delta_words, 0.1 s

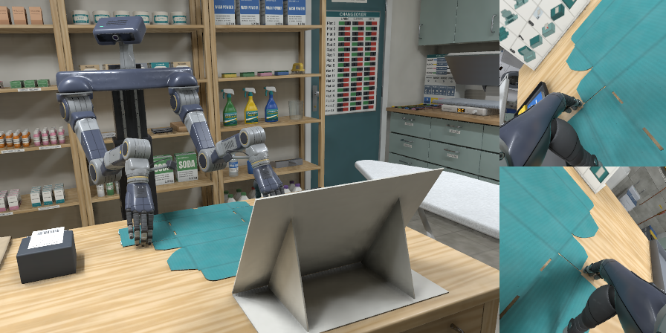R -325 462 1102, -19 97 14, 37 20 -91, 96, tips 15 -12 123, 21 106 124, 3 108 125, -13 107 122, -28 104 102. L 36 461 1254, 3 97 24, -38 -21 90, 96, tips 15 13 123, 21 -106 124, 4 -107 125, -13 -107 121, -28 -105 102. Base. Camera 1347, -1 25 97, 100 3 0

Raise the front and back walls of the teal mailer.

R left 20 down 1 away 20 tipaway 1t500500500i500500500m500498500r500500500 L left 24 down 2 away 17 tipaway 0t500500500i500500500m500501500r500500500l500500500
